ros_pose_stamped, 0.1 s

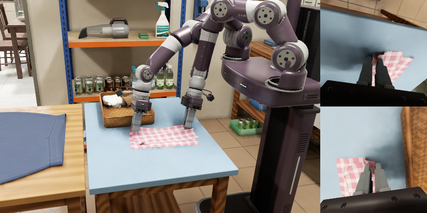R 566 -9 829, 21 21 -96, 2 -98 -21, 12. L 344 -4 825, 26 25 -93, -4 97 25, 13. Base. Camera 756 1064 1398, -24 -89 -40, -97 25 3
right_pose: {position: {x: 0.5663, y: -0.0089, z: 0.8291}, orientation: {x: -0.989, y: 0.001, z: -0.108, w: 0.104}}
right_gripper: {position: 0.0121}
left_pose: {position: {x: 0.3444, y: -0.0037, z: 0.8254}, orientation: {x: -0.006, y: 0.983, z: 0.128, w: 0.131}}
left_gripper: {position: 0.0126}
base: {forward: 0.0000, left: 0.0000, turn_left: 0.000}

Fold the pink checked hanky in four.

right_pose: {position: {x: 0.5658, y: -0.0093, z: 0.8300}, orientation: {x: -0.989, y: 0.000, z: -0.108, w: 0.104}}
right_gripper: {position: 0.0231}
left_pose: {position: {x: 0.3453, y: -0.0055, z: 0.8257}, orientation: {x: -0.006, y: 0.983, z: 0.127, w: 0.131}}
left_gripper: {position: 0.0226}
base: {forward: 0.0000, left: 0.0001, turn_left: 0.000}
